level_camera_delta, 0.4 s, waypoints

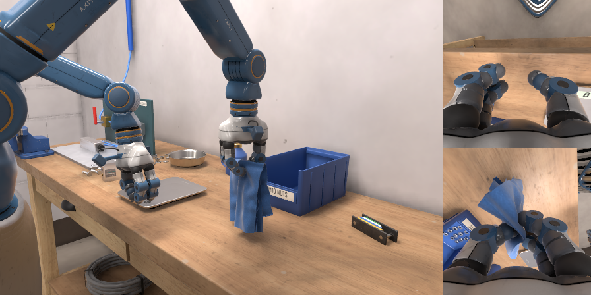R 47 225 779, 0 100 0, -97 0 -25, 0, tips 0 -8 111, 16 9 114, -16 9 114. L -192 290 793, 14 98 -15, -66 21 72, 30, tips 0 27 116, 15 -26 117, -15 -25 117. Camera 385, 0 23 97, 100 0 0

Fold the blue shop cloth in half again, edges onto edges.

R524491467500533499500t500505497i499495497m501494496 L500500500500500500501t500500500i500500500m500500500
